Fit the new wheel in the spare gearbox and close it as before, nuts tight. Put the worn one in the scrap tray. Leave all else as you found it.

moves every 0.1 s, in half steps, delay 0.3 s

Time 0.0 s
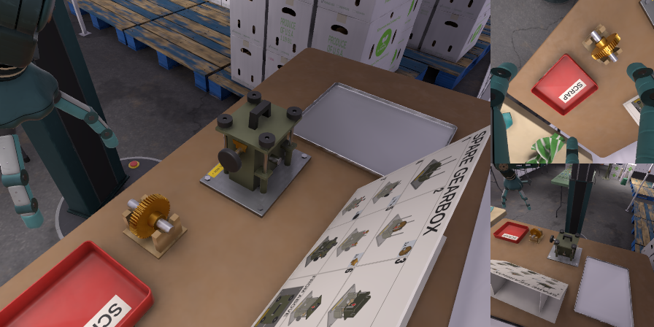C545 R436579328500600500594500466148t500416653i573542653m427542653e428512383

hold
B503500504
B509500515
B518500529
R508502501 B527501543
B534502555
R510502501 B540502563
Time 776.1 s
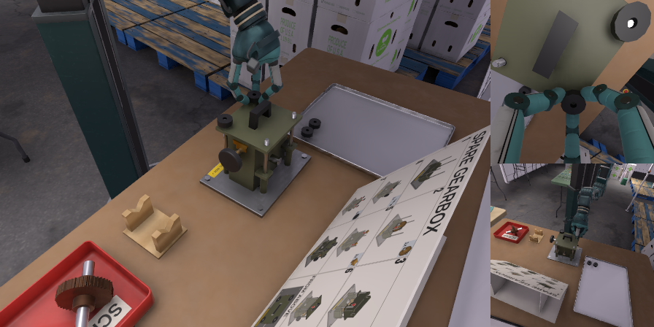C545 R505602406501600500420501559024t500481651i518511651m482510651e447555465

Rt500510495i486492493m514492493
Rt500501500i499500500m501500500
Rt500499500i501500500m499500500
Rt500499500i501501500m499501500
Rt500499499i501501499m499501499
Rt500498499i502501499m499501499
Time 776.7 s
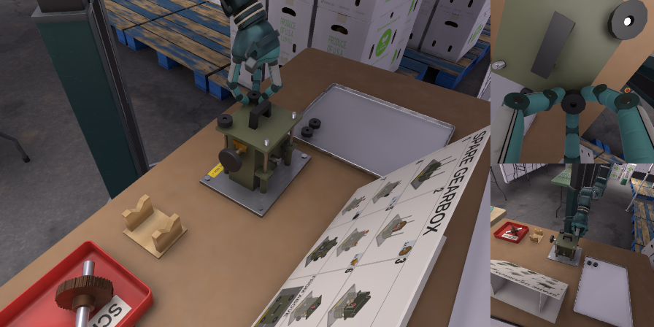C545 R505602405501600500420501559027t500480652i520511652m481511652e447555465

Rt500491500i506504500m494504500
Rt500490501m493504501
Rt500493501m495503501
Ri502501501
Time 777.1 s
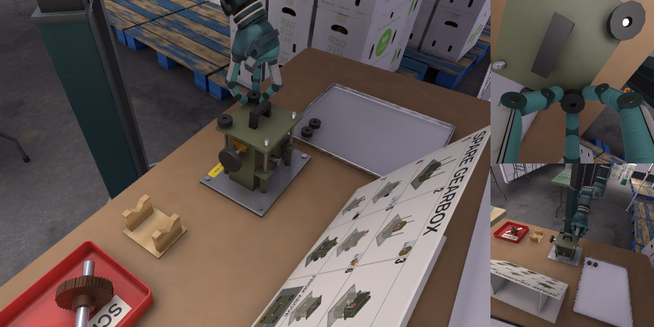C545 R505601405501600500419501559033t500476651i522513651m478513652e447555465

R500502502500494500500
R500502502500480502500
R498500500500456502500
R498500500500428500500
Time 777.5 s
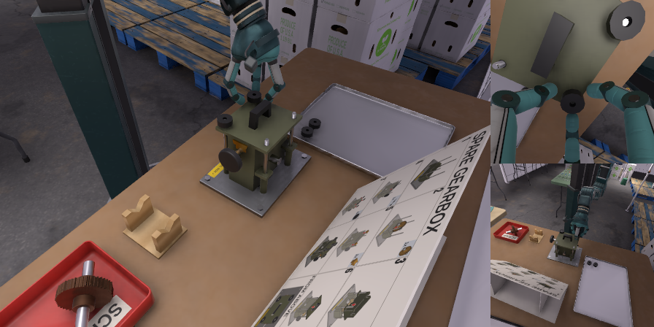C545 R505601406501600500418501558045t500469652i527515652m473515652e447555465

R500502500502410500500
R502500498502402500500
R502500498500402500500i501500500
R500500498500402500500
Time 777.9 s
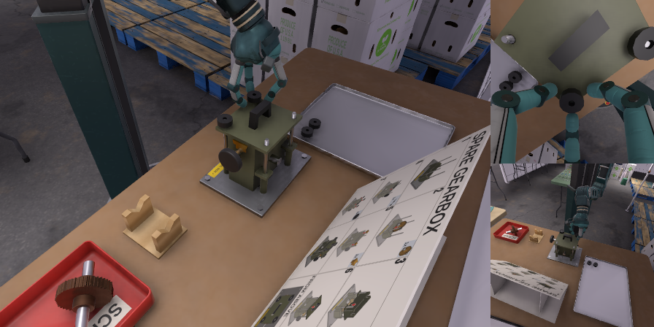C545 R505602406500600500401500512045t500469652i527515652m473515652e450555461

R500500500502424500500
R500500500502464500500
hold
hold
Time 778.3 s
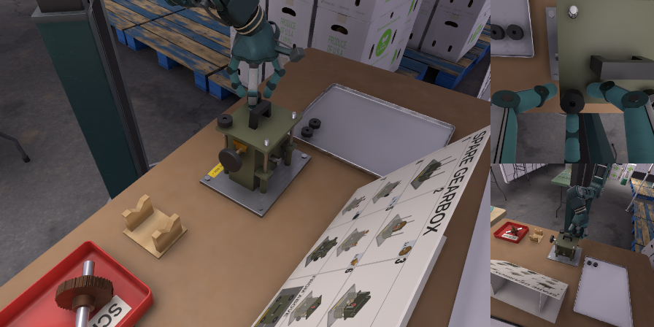C545 R505602406500600500416500446046t500469652i527516652m473515652e455553452

Rt500502500i498499500m502499500
Rt500508500i493496500m507496500
Rt500512500i490494500m510494500
Rt500504500i498499500m502499500
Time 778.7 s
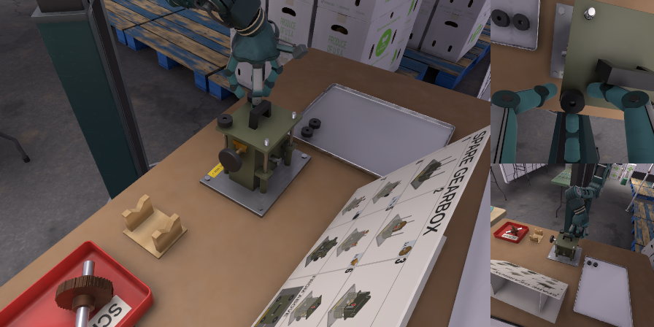C545 R505602406500600500418500443045t500469652i527516652m474515652e456553451

Rt500507497i490494496m510494496
Rt500515493i480489489m520489489
Rt500522489i472484483m527484483
Ri474485484
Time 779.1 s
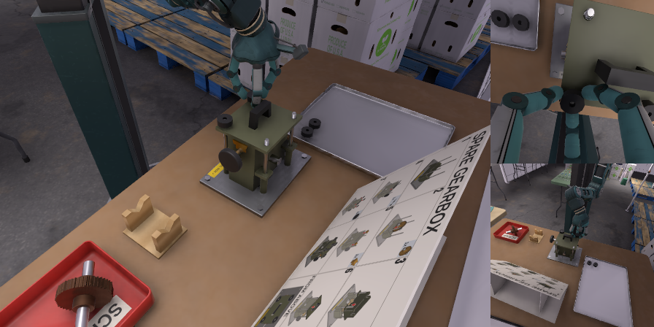C545 R505602406500600500418500443029t500477652i520512652m481511652e456553451

R500498500500506500500
R500498500500534500500t500519490
R500498500500566500500
R498498500500580500500t500515492i480488488m521488487
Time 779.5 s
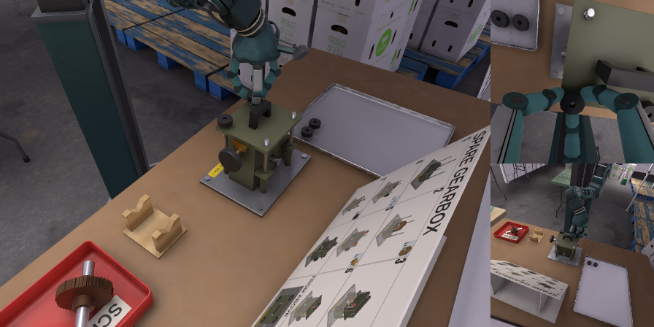C545 R505602406500600500417500445024t500480651i518510651m482510651e456553451

R498498500498580500500t500517492i478488487m522487486
R500498502498580500500t500519490i475486484m525485483
R498498502498582500500t500522488i473484481m528484480
R498498500500580500500t500523488i471483480m529483479
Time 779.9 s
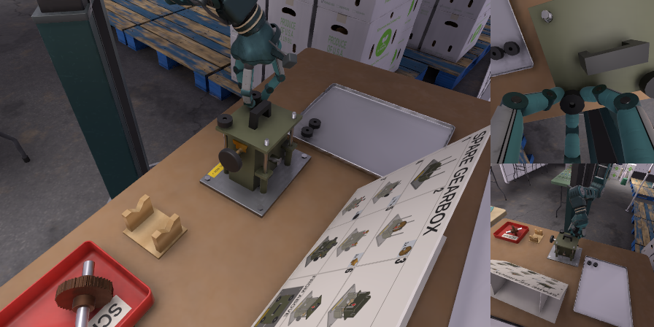C545 R505602405500600500400500496024t500479651i518510651m482510651e451554459

R500498500500574498500
R500496502498546498500
R500496502498516500500t500520490i474485483m527484482
Rt500521489i473484482m528484481
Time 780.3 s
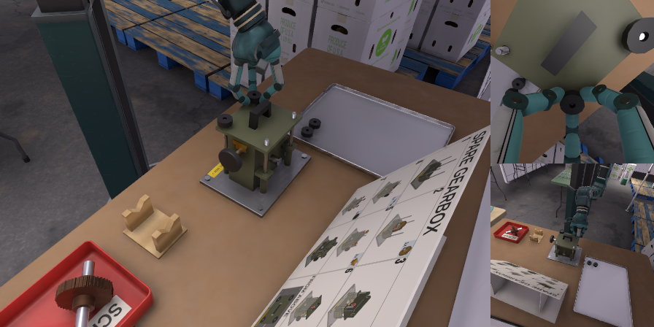C545 R505602405500600501416500554024t500480651i518510651m482510651e448555464

Rt500522488i471484480m529483479
Rt500517491i477487486m523486485
Rt500515493i480489489m521488488
R500496502
R498494502i480488488
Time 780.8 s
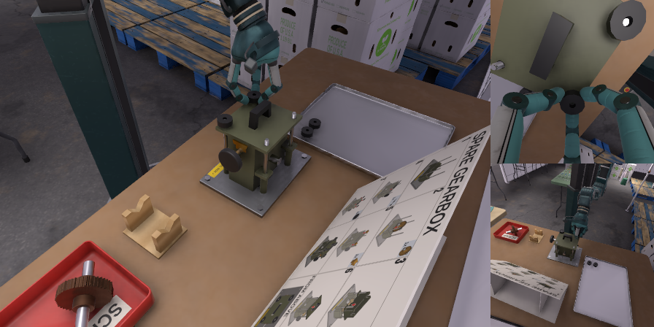C545 R505602405500600500420500559024t500480651i518510651m482510651e448555465

hold
Rt500518490i476487485m524486484
Rt500520489i474485483m527484482
Rt500523488i471484480m529483479
Rt500512494i484491491m516491491
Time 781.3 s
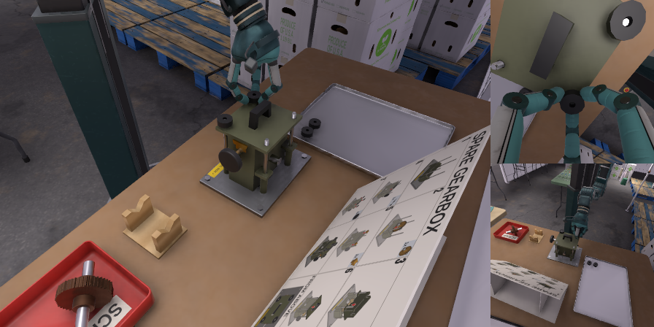C545 R505602405500600500419500559024t500480651i518510651m482510651e447555465

Rt500499500i500500501m500500501
Ri501501500m499500500
Rt500498500i501501500m499501500
Rt500498500i501501499m499501499
Ri502501499m498501499
Rt500493500i507504500m494504500
Rm493504501
